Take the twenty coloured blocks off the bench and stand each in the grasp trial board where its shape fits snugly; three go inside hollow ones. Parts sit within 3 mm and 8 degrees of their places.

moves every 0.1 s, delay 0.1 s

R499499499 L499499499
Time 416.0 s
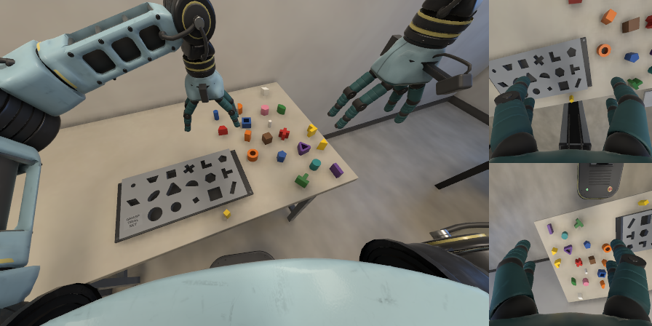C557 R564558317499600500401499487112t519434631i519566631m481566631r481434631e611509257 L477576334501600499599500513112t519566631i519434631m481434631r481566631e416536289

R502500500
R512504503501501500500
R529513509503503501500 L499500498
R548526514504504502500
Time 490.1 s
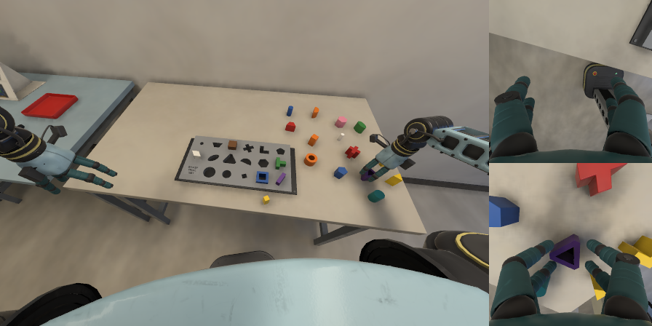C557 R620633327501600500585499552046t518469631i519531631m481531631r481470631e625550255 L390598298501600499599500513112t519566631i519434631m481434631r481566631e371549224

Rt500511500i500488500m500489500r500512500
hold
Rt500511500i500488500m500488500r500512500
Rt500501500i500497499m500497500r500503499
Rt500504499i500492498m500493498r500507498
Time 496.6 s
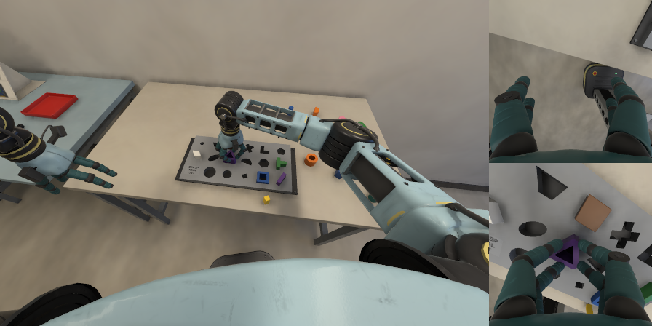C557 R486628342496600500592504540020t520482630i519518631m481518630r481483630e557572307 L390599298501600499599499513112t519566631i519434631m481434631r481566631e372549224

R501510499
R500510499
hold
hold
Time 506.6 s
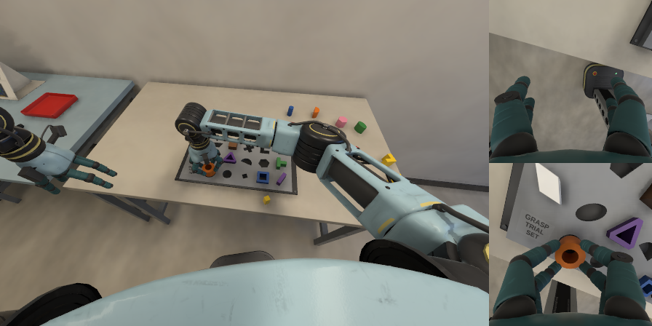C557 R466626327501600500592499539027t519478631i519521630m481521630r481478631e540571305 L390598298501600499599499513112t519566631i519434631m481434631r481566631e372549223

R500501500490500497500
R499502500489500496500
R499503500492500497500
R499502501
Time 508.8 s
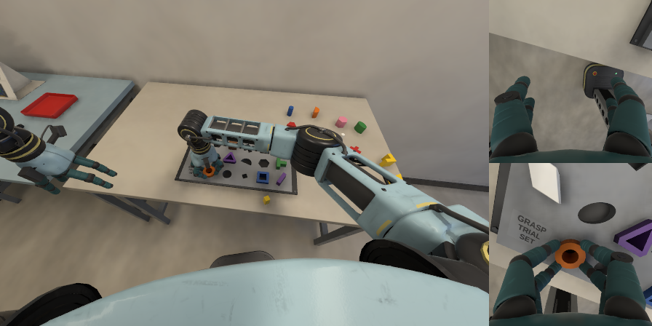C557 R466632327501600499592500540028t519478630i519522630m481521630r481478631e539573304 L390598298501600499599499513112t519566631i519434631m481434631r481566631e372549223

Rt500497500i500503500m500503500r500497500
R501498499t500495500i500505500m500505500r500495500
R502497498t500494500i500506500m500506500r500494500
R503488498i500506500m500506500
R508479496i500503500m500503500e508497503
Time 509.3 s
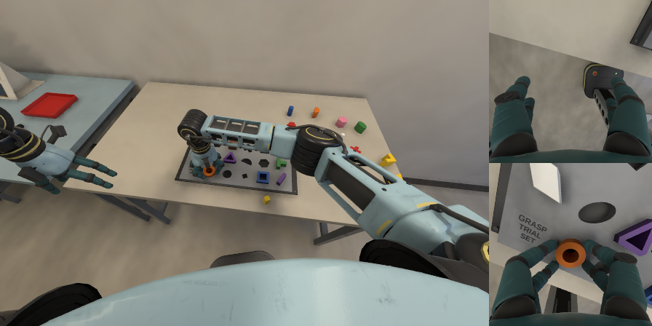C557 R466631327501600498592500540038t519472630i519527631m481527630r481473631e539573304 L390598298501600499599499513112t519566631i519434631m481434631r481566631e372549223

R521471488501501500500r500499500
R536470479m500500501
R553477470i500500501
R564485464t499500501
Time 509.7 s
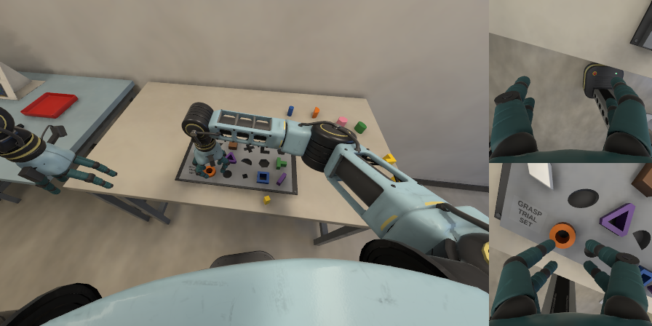C557 R473622323500600500592500539042t519471630i519529630m481529631r481471631e547572306 L391599298501600499599499513112t519566631i519434631m481434631r481566631e372549223

R570491461500501499500
R572494459
R573498458
R572502458
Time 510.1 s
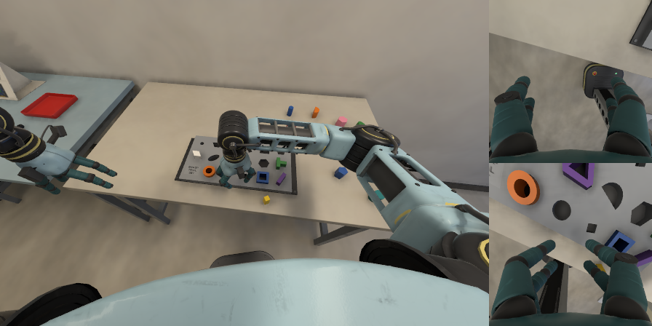C557 R495619310500600501592500538042t518471631i519529631m481529631r481471631e569574305 L390598298501600499599499513112t519566631i519434631m481434631r481566631e372549223

R566506460498501498500
R557509464
R541512472
R527514481
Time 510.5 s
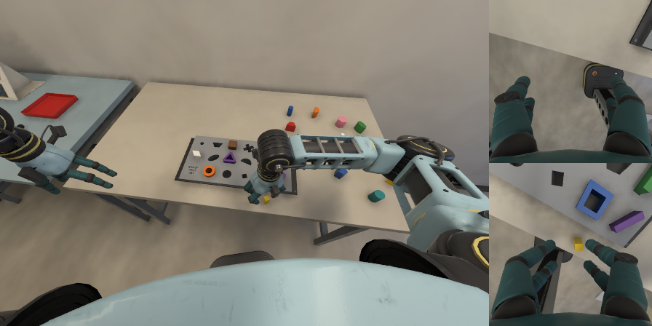C557 R516621298500600501593499537042t518471631i519529631m481529631r481471631e590573298 L390598298501600499599499513112t519566631i519434631m481434631r481566631e372549224

R515513489
R507510495
hold
hold
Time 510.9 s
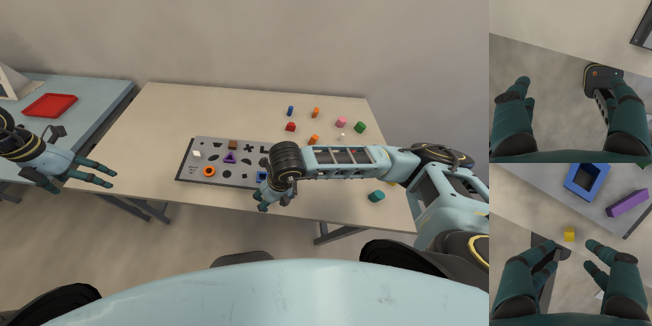C557 R521625295501600500593499537042t518471631i519529631m481529631r481471631e597574293 L390599298501600499599499513112t519566631i519434631m481434631r481566631e372549224

R501501499
hold
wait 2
R499502500t500506500i500494500m500495500r500504501
R498505501
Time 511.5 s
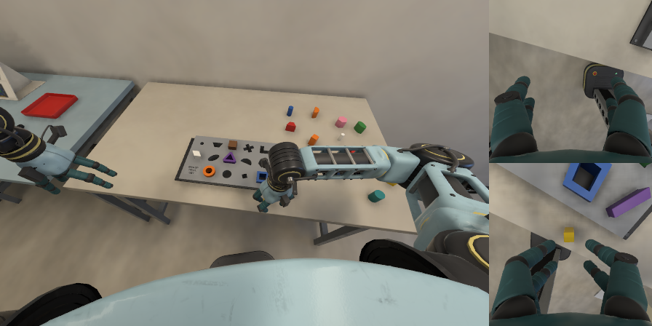C557 R521626295501600500593499537042t518471631i519529631m481529631r481471631e597574293 L390598298501600499599499513112t519566631i519434631m481434631r481566631e372549224

R498511501m500495500r500505500
R499516501t500503499i500495499m500495499r500505499
R499517500t500501500i500499500m500499500r500502500
R500514499r500501500
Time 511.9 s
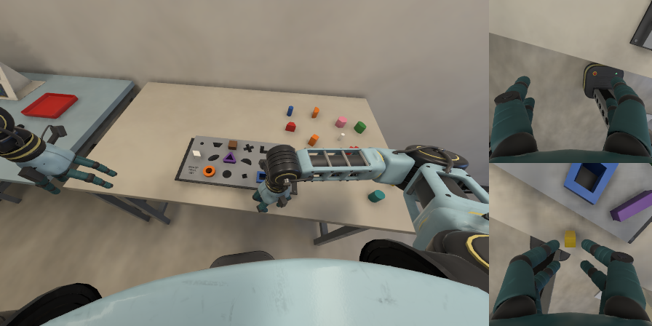C557 R520629295502600500593499537029t518477631i519523631m481523631r481476631e596575293 L390598298501600499599499513112t519566631i519434631m481434631r481566631e372549224

Rt500499500
R501504498
R501501499
hold
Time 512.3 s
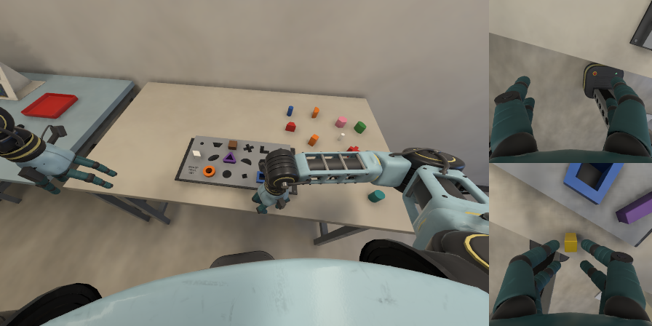C557 R520632295502600500593499537030t518477631i519523631m481523631r481477631e596577292 L390598298501600499599499513112t519566631i519434631m481434631r481566631e372549224

hold
Rt500512500i500488500m500488500r500512500
hold
Rt500509500i500491500m500491500r500509500
Rt500503499i500493498m500493498r500507498
Rt500506496i500487494m500490495r500510495
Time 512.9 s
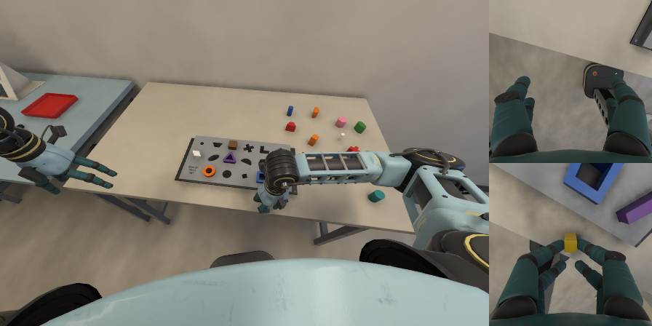C557 R520632295501600500593499537014t518486632i519516632m481513631r481486631e596577292 L390598298501600499599499513112t519566631i519434631m481434631r481566631e372549224

Rt500510495i500482492m500486493r500514493
R501499499
R500498499t500511496
R500493500
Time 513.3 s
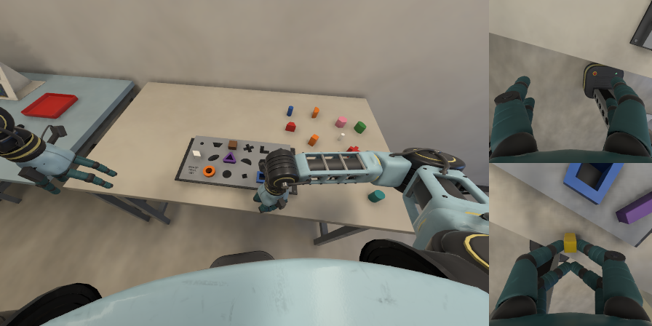C557 R520632295501600500593499537012t518486630i519514631m481506628r481494628e596577292 L390598298501600499599499513112t519566631i519434631m481434631r481566631e372549224

R499485501
R495476507500501501500
R487468516500503500500
R476469529500506500500
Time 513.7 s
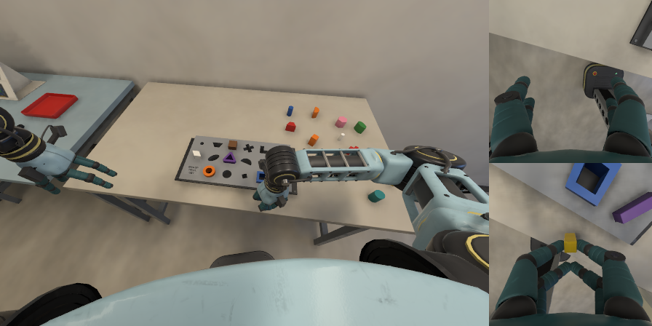C557 R519628296501600500593499537012t518486630i519514631m481506628r481494628e595576293 L390598298501600499599499513112t519566631i519434631m481434631r481566631e372549224

R466478539500508500500
R462490543500510500500
R463500542500509500500
R470506535501507501500
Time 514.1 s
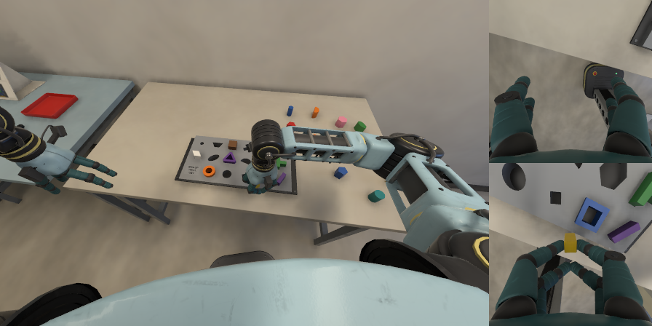C557 R510620307501600499596499529012t518486630i519514631m481506628r481494628e585574300 L390599298501600499599500513112t519566631i519434631m481434631r481566631e372549224

R479511524501505501500
R488512515
R495510507
R499507503
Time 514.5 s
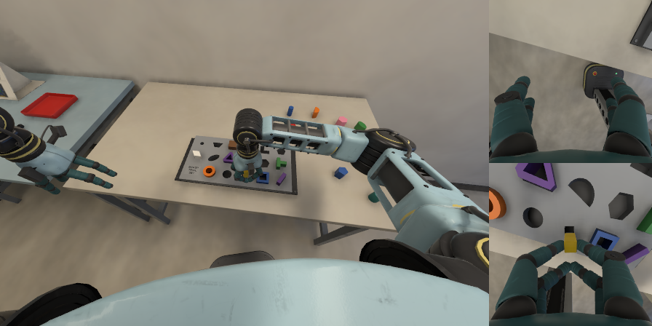C557 R501623317501600499597499523012t518486630i519514631m481506628r481494628e576574303 L390599298501600499599499513112t519566631i519434631m481434631r481566631e372549223

hold
hold
hold
hold
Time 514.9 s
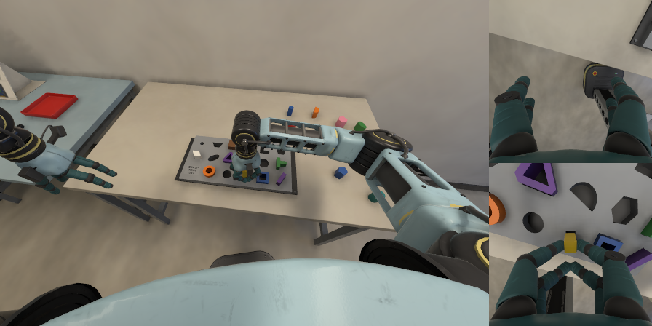C557 R501625318501600499597499523012t518486630i519514631m481506628r481494628e575575303 L390598298501600499599499513112t519566631i519434631m481434631r481566631e372549223

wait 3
R501502499501501499500
R501504499502501498500
R501507499502501498500
R501508499
R501506499
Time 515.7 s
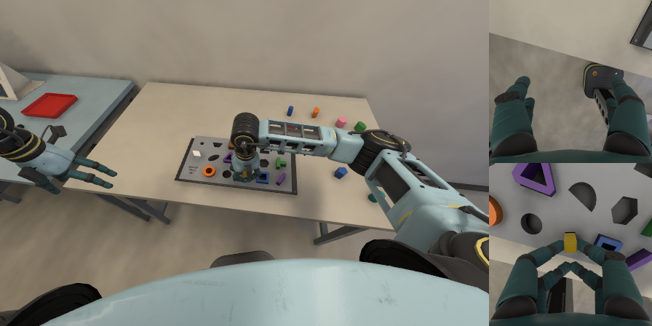C557 R501627318503600501598497521012t518486630i519514631m481506628r481494628e575576303 L390599298501600499599499513112t519566631i519434631m481434631r481566631e372549223

hold
hold
hold
hold
R501504500
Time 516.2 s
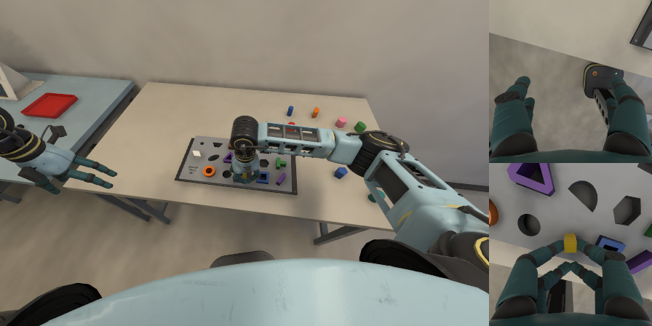C557 R501628318503600501598497521012t518486630i519514631m481506628r481494628e575576303 L390598298501600499599499513112t519566631i519434631m481434631r481566631e372549223

R501508500
R501510500
R500508499500500500500
R500505499
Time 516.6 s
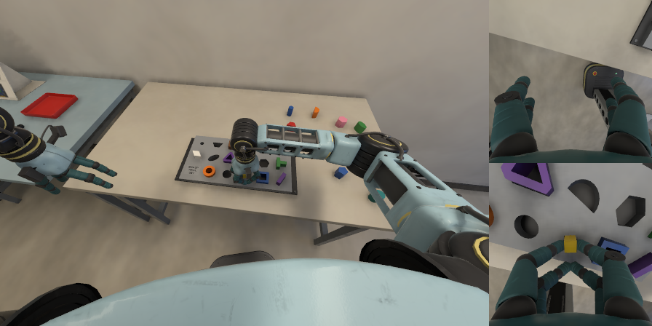C557 R501630318503600501598497521012t518486630i519514631m481506628r481494628e574577303 L390598298501600499599499513112t519566631i519434631m481434631r481566631e372549223

hold
R501501499
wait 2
Rt500505499i500491497m500496499r500504499
R502500499t500501500i500501500m500499500r500499500
R502499499t500498500i500502500m500502500r500498500
R502497499t500496500i500504500m500504500r500496500
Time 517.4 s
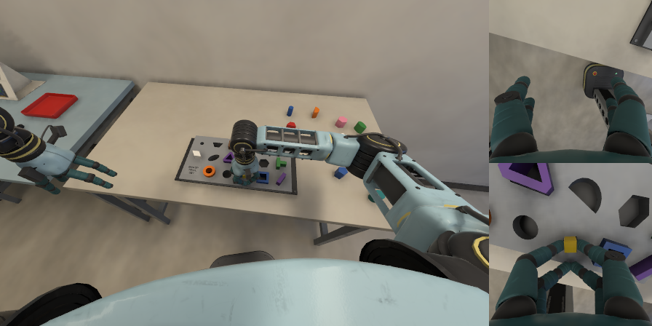C557 R500631318503600501598497521013t518486631i519514631m481506628r481493628e574577303 L390599298501600499599499513112t519566631i519434631m481434631r481566631e372549224

R502489499t500493500i500506500m500509501r500492501
R504480499t500494500m500510502r500490502
R515468500500499501500t500497500m500510502r500491502
R531461502499498501500i500501500m500507502r500493502
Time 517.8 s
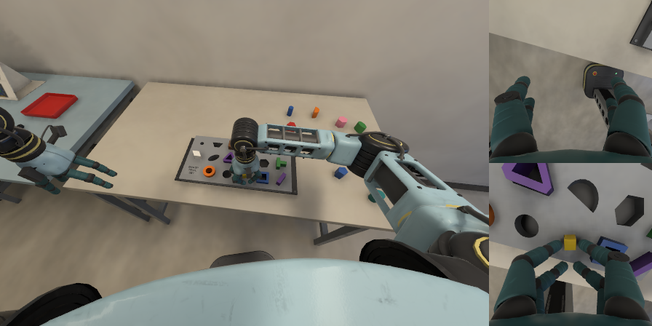C557 R501628318503600501598497521024t518480631i519520631m481513629r481487629e575576303 L390599298501600499599499513112t519566631i519434631m481434631r481566631e372549223

R551467503499497501500m500505501
R566479504498495501500m500503501r500497501
R576491503498494501500
R580497502499493500500
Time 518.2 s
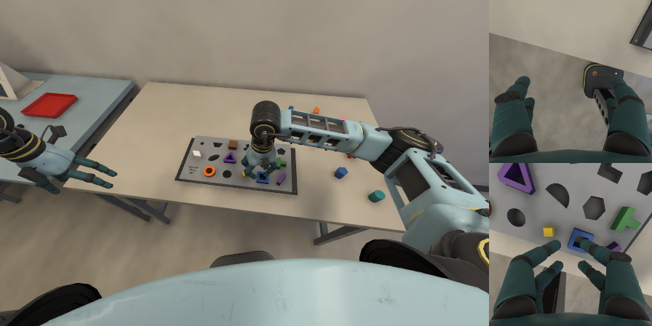C557 R514618319501600501597499525026t518479631i519521631m481520631r481480631e588571300 L390599298501600499599499513112t519566631i519434631m481434631r481566631e372549223

R581499502499492500500
R580498502500491499500
R579499501500491499500
R578500501500491499500
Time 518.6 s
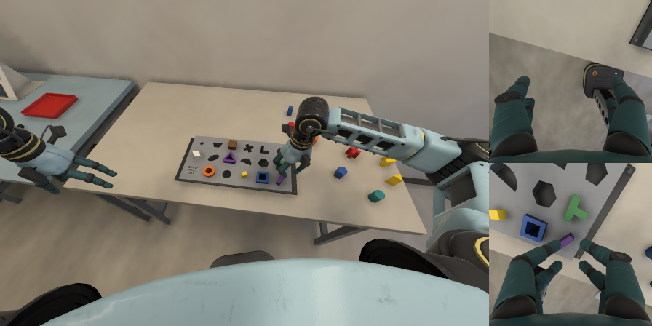C557 R540617321500600500594500533026t518479631i519521631m481521631r481479631e608565286 L390598298501600499599499513112t519566631i519434631m481434631r481566631e372549223

R578501501499491499500
R578502501499491499500
R579501502500492499500
R577502502500493499500
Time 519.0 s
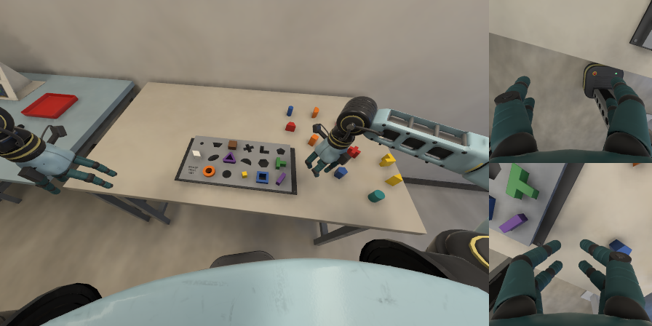C557 R566617322500600500590500543026t518479631i519521631m481521631r481479631e620556268 L390598298501600499599499513112t519566631i519434631m481434631r481566631e372549224

R569507502500494500500
R557514502
R539518502500497499500
R522519502
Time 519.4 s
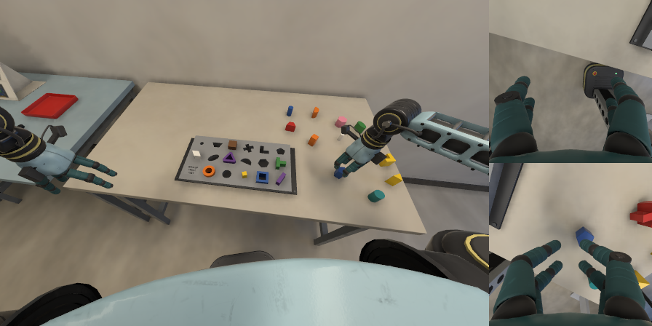C557 R591621323500600499587500550026t518479631i519521631m481521631r481479631e625550256 L390598298501600499599499513112t519566631i519434631m481434631r481566631e371549224

R510515501
R504510499
R501505499501500500500
hold
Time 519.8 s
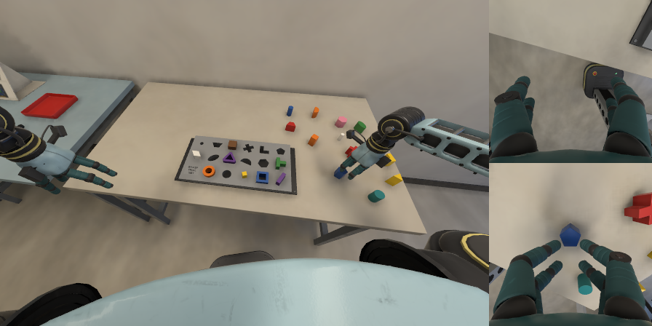C557 R595625323501600499586499551026t518479631i519521631m481521631r481479631e625550256 L390598298501600499599500513112t519566631i519434631m481434631r481566631e371549224

R500500499
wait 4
R499500499
hold
hold
R499499499
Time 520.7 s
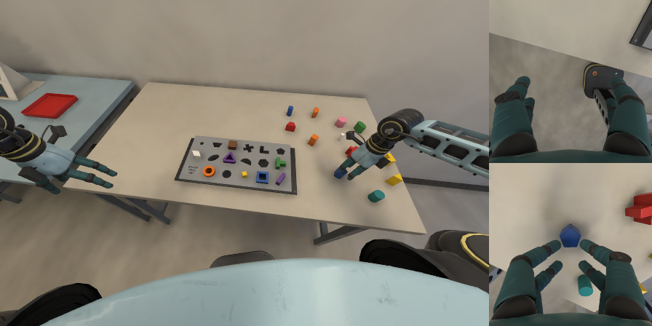C557 R595626323501600500586499551026t518479631i519521631m481521631r481479631e625550256 L390598298501600499599500513112t519566631i519434631m481434631r481566631e371549224

hold
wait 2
R501502499t500490500i500509499m500510500r500490500
R502505498
R502510498i500508500
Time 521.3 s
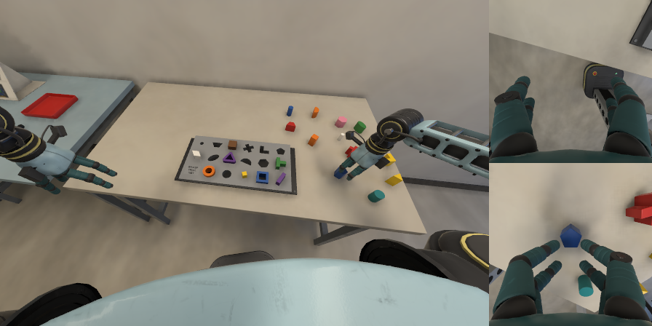C557 R594626323501600500586499551034t518475631i519524631m481524631r481476631e625550256 L390598298501600499599500513112t519566631i519434631m481434631r481566631e371549224

R501514498
R500514499
R500512499i500501500
R500507499
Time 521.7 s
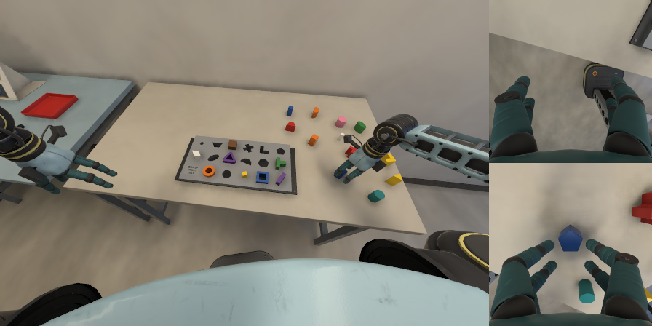C557 R595630323501600500586499551045t518469631i519530631m481530631r481470631e624551256 L390598298501600499599500513112t519566631i519434631m481434631r481566631e371549224

hold
R500501499
hold
hold
Rt500511500i500488500m500488500r500512500
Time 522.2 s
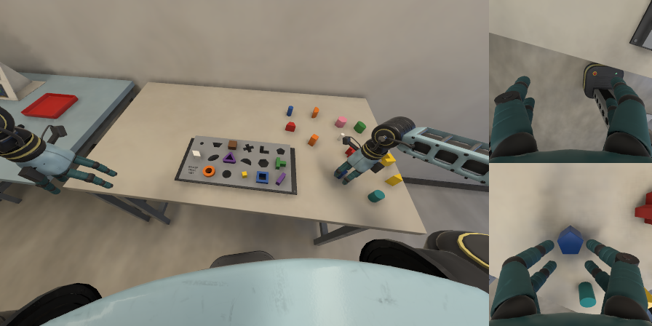C557 R595632323501600500586499551045t518469631i519530631m481531631r481470631e624551257 L390598298501600499599500513112t519566631i519434631m481434631r481566631e371549224

hold
Rt500511500i500489500m500489500r500511500
R500499499t500503500i500495499m500495499r500505499
Rt500505498i500490496m500493497r500507497
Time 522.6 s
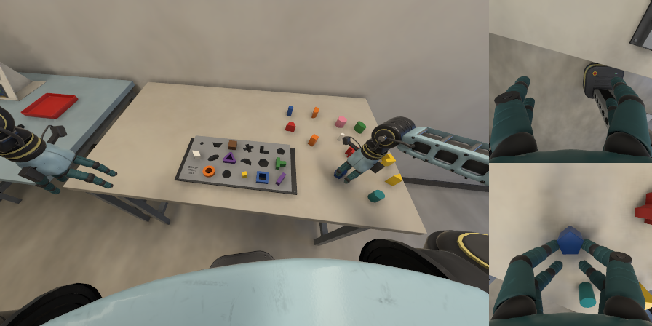C557 R595632323501600500586499551028t518478631i519522632m481520631r481480631e624552257 L390598298501600499599500513112t519566631i519434631m481434631r481566631e371549224

Rt500508497i500485494m500489495r500511495
hold
Rt500511497i500485495m500491497r500509497
R498494500i500485495
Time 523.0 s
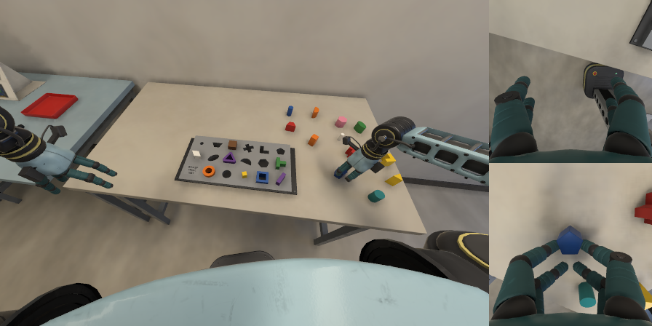C557 R595632323501600500586499551026t518478631i519520631m481509627r481491627e624551257 L390598298501600499599500513112t519566631i519434631m481434631r481566631e371549224

R495486501500499500500i500484495
R486478506500497500500m500498500r500502500
R471475512500493500500
R457478520500488500500i500483494m500498499
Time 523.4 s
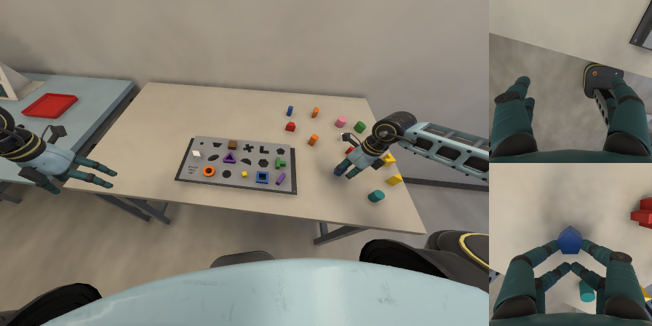C557 R592627324501600500585499552026t518479631i519521631m481507627r481493626e624551257 L390598298501600499599500513112t519566631i519434631m481434631r481566631e371549224

R446485525500483500500r500502499
R440492528500479500500
R437497530500476500500e472525552
R435499532500475500500e465521555
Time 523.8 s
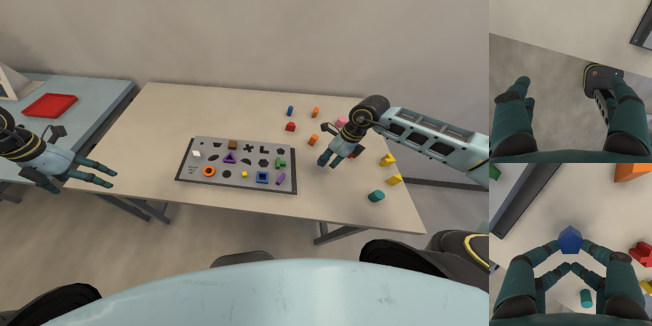C557 R575623333501600500574499568026t518479631i519521631m481507626r481493626e620558269 L390598298500600499599500513112t519566631i519434631m481434631r481566631e372549224

R435500534501475500500
R438500532501478500500
R444499528501482500500
R455500522501486500500
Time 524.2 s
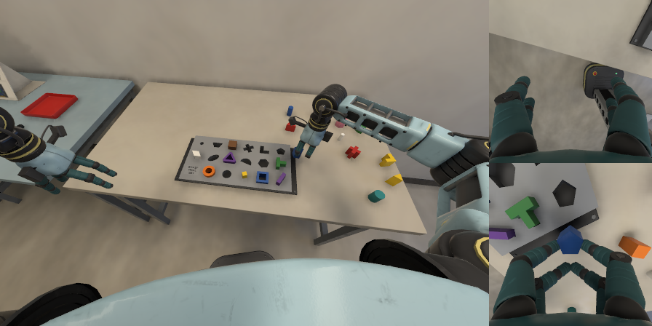C557 R553623344501600500552500585026t518479631i519521631m481507626r481493626e608565286 L390598298500600499599500513112t519566631i519434631m481434631r481566631e372549223

R467502516501491500500
R480504511501494501500
R489504506
R495503503
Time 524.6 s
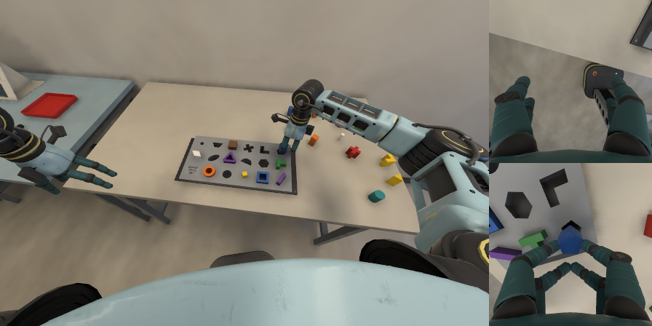C557 R542624349501600500543500590026t518479631i519521631m481507626r481493626e597567295 L390598298501600499599499513112t519566631i519434631m481434631r481566631e372549223

R499502501501500500500
hold
hold
hold
hold
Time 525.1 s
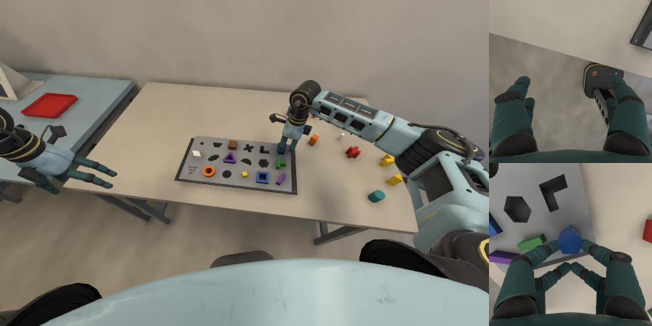C557 R541624350501600501542499591026t518479631i519521631m481507626r481493626e596568296 L390598298501600499599499513112t519566631i519434631m481434631r481566631e372549223

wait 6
R501501499
R501502499499501500500
R502505499
R501507499
hold
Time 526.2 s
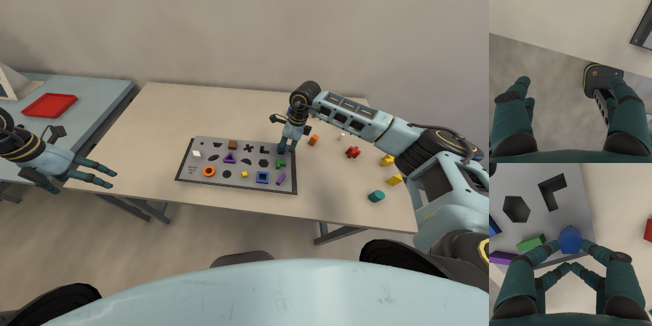C557 R542625350501600500543500590026t518479631i519521631m481507626r481493626e596568296 L390598298501600499599499513112t519566631i519434631m481434631r481566631e372549223

R501503499
hold
hold
hold
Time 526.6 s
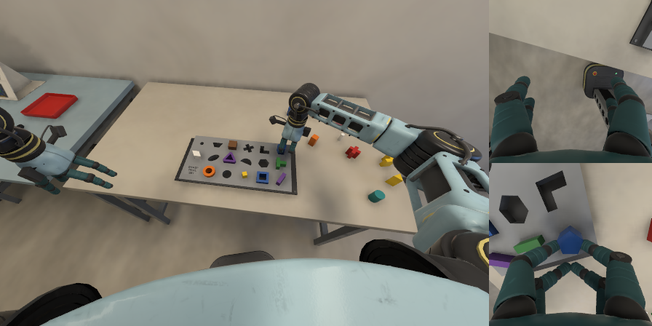C557 R542627350501600500543500590026t518479631i519521631m481507626r481493626e596568296 L390598298501600499599499513112t519566631i519434631m481434631r481566631e372549223

R501504498
R501508498
R501511498
R500510498
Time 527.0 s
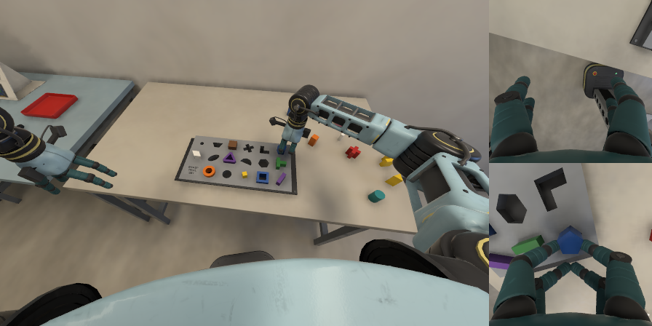C557 R542628350501600499543500590026t518479631i519521631m481507626r481493626e596569296 L390598298501600499599499513112t519566631i519434631m481434631r481566631e372549223

hold
hold
hold
Rt500508498i500487496
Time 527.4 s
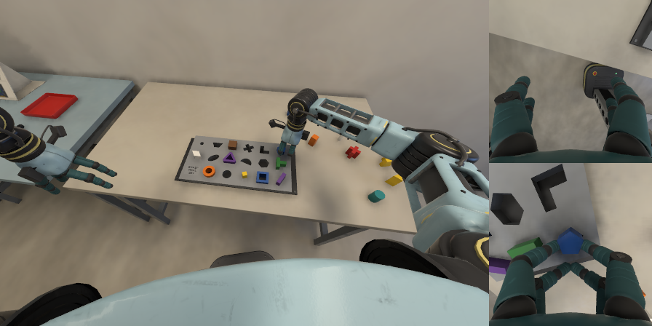C557 R542630350501600500543500590026t518479631i519521631m481507626r481493626e595570296 L390598298501600499599499513112t519566631i519434631m481434631r481566631e372549223

R501499499t500503499i500496499m500499500r500501500
R501498499t500499500i500501500m500501500r500499500
R501496499t500497500i500503500m500503500r500497500
R504489499500501500500t500495500i500505500m500505500r500495500
R511481498500502500500t500491500i500508500m500515503r500485503
R528476496500505500500t500495501i500505500m500516504r500483504
